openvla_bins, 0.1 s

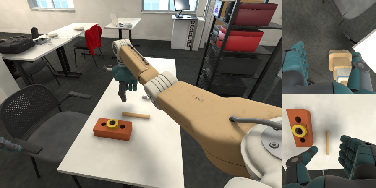R -86 -11 849, 0 77 63, 16 -63 76, 75, tips 0 -53 180, 43 48 184, 14 48 184, -14 48 184, -43 48 184. L -565 242 519, 1 81 59, 81 -35 47, 156, tips 0 97 180, 43 -93 183, 14 -93 183, -14 -93 183, -43 -93 183. Head -36 36. Camera 686, 0 -80 -59

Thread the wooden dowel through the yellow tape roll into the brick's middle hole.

128 133 132 128 128 128 123 128 128 128 128 128 128 128 128 128 128 128 128 128 128 128 128 134 132 127 128 128 255 128 128 128 128 128 128 128 128 128 128 128 128 128 128 128 128 128
